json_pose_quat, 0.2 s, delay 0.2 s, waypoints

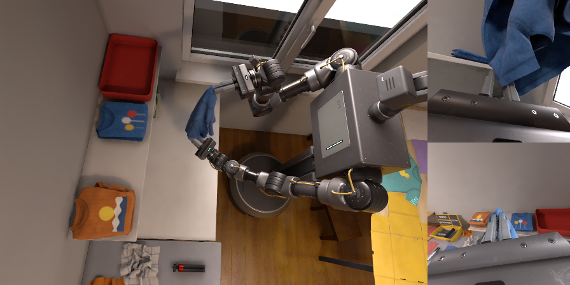R 588 -65 702, 92 34 -18, 35 -94 0, 4. L 646 -40 289, 79 -48 38, -52 -86 0, 19. Base. Camera 677 399 1434, -12 -34 -93, -99 -6 14
{"right": {"position": [0.588, -0.065, 0.702], "rotation": [0.113, -0.755, -0.135, -0.632], "gripper": 0.004}, "left": {"position": [0.646, -0.040, 0.289], "rotation": [0.223, 0.538, -0.149, 0.799], "gripper": 0.019}, "base": [0.000, 0.000, 0.000]}

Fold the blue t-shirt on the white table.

{"right": {"position": [0.588, -0.064, 0.702], "rotation": [0.112, -0.759, -0.134, -0.627], "gripper": 0.006}, "left": {"position": [0.646, -0.040, 0.288], "gripper": 0.001}}
